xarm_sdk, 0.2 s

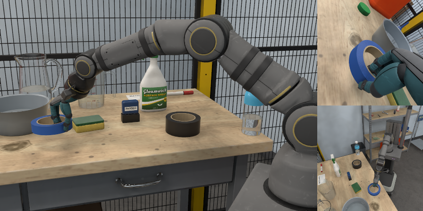R 681 45 78, 0 0 -100, 100 -8 0, 10, tips 13 27 104, 18 49 106, 3 51 106. Camera 21 710 436, 45 -84 -31, -88 -48 1
arm.set_servo_cartesian([681.2, 44.9, 78.2, -179.8, 0.0, 85.2])
arm.set_gripper_position(110)
arm.move_thumb(13.4, 26.7, 104.0)
arm.move_index(17.8, 48.8, 105.5)
arm.move_middle(3.4, 50.5, 105.5)

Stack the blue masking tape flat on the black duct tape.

arm.set_servo_cartesian([657.3, 18.4, 106.6, -179.8, 0.0, 81.7])
arm.set_gripper_position(5)
arm.move_thumb(18.6, 65.6, 80.4)
arm.move_index(15.9, 21.1, 89.4)
arm.move_middle(4.1, 35.3, 97.9)
